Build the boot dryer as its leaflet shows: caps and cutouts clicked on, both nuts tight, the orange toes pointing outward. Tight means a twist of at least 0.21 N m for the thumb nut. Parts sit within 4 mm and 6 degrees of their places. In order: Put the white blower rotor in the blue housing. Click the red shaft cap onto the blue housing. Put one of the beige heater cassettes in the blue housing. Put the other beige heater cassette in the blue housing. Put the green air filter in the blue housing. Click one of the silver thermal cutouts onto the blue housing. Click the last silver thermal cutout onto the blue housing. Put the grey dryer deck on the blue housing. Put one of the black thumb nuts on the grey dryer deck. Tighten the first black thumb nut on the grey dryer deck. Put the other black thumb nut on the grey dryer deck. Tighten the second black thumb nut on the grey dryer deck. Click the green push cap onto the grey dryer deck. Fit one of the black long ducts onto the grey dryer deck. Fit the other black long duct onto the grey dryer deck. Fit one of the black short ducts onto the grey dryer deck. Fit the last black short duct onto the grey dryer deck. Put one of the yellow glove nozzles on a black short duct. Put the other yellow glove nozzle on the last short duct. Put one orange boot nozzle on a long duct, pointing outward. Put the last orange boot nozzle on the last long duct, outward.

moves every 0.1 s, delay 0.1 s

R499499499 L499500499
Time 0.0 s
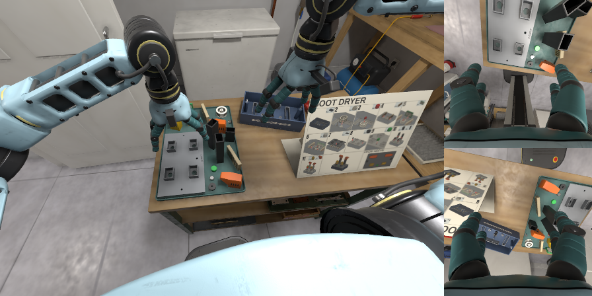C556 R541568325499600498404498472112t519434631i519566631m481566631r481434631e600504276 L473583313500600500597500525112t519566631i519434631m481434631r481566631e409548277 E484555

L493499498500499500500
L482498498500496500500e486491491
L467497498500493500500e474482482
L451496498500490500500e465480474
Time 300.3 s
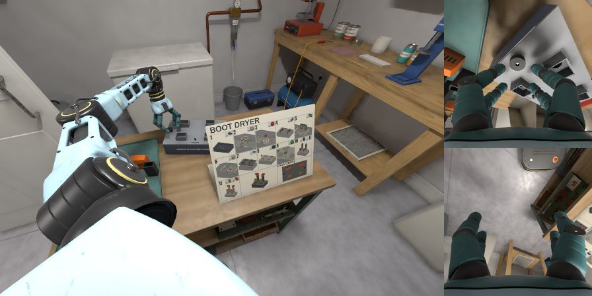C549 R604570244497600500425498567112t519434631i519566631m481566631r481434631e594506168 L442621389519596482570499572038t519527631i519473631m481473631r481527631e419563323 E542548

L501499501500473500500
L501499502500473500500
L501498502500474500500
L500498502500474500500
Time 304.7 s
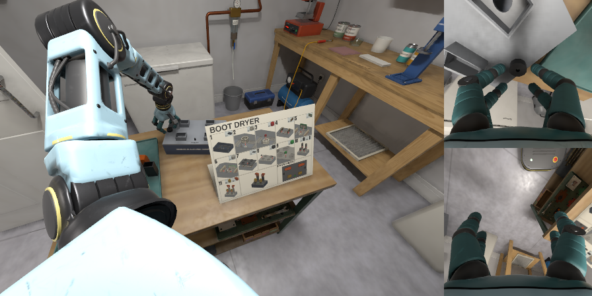C549 R604570244497600500425498567112t519434631i519566631m481566631r481434631e594506168 L435625395482597519425499434038t519527631i519473631m481473631r481527631e442520327 E542548

hold
Lt500496500i500504500m500504500r500497500
Lt500495499i500507499m500508498r500492498
L499500499t500496500i500504500m500503500r500497500
Lt500494499i500509498m500509498r500491498
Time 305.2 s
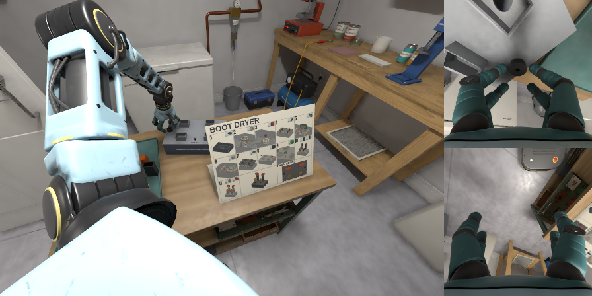C549 R604570244497600500425498567112t519434631i519566631m481566631r481434631e594506168 L435625395482597519425499434031t519524631i519476630m481478631r481523630e442520328 E542548

Lt500489497i500517495m500517495r500483495
Lt500496501i500500501m500504501r500497501
Lt500503501i500497501m500501502r500499502
Lt500503501m500499503r500501503
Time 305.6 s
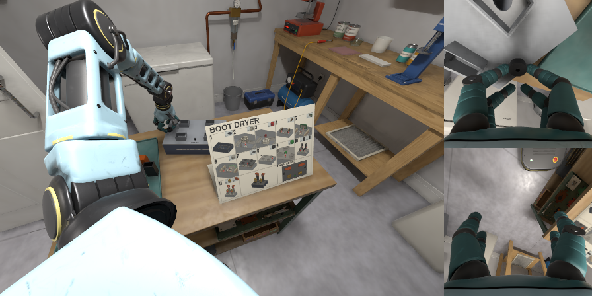C549 R604570244497600500425498567112t519434631i519566631m481566631r481434631e594506168 L435625395482597519425499434024t519519631i519479630m481487629r481513629e442520328 E542548

Lm500502501
Li500499500m500505500r500496500
Lt500498499i500503499m500503499r500498499
Lt500489497i500515495m500514494r500486494
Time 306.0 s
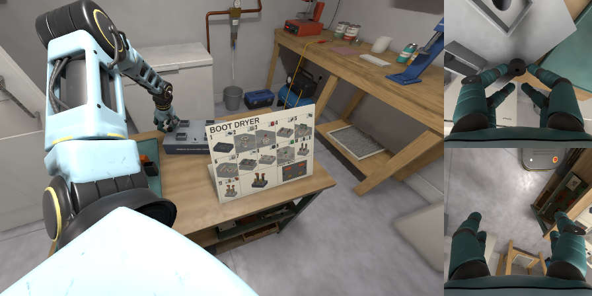C549 R604570244497600500425498567112t519434631i519566631m481566631r481434631e594506168 L435625395482597519425499434029t519522631i519477631m481488631r481513631e442520328 E542548

L500498498t500496500i500504500m500501500r500498500
Lt500501501i500499501r500501501
Lt500494498i500512497m500507497r500493497
L500499499500502500500t500486494i500525490m500520489r500481490
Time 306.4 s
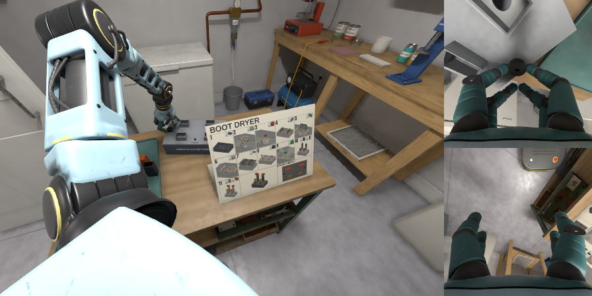C549 R604570244497600500425498567112t519434631i519566631m481566631r481434631e594506168 L435625395482597519425499434025t519520631i519478631m481491630r481509630e442520327 E542548

L500499499500508500500t500481491i500532484m500526483r500474484
L501499500500516500500m500523485
L502499500500522500500t500481492i500531484m500524484r500476485
L502499500500525500500m500524485
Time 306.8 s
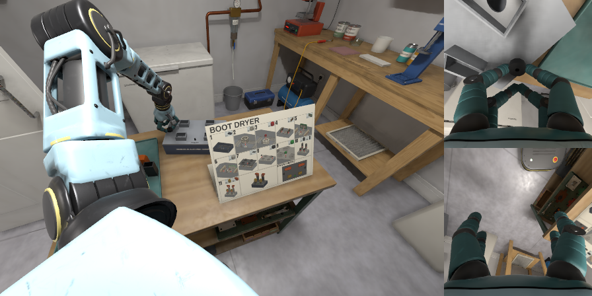C549 R604570244497600500425498567112t519434631i519566631m481566631r481434631e594506168 L435625395484597521419499442021t519517630i519480631m481496628r481506628e440520327 E542548

L502499500500526500500
L502499500500527500500
L502499499501527500500
L502499499501527500500
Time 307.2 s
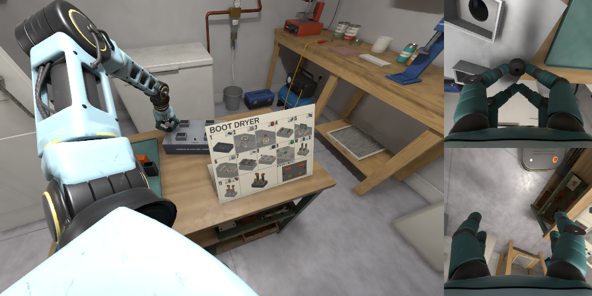C549 R604570244497600500425498567112t519434631i519566631m481566631r481434631e594506168 L436625396491597524406499466020t519517630i519480631m481496629r481506628e435521325 E542548

L502499498500527500500
L502499498500527500500
L502499498500527500500
L502499497500527500500
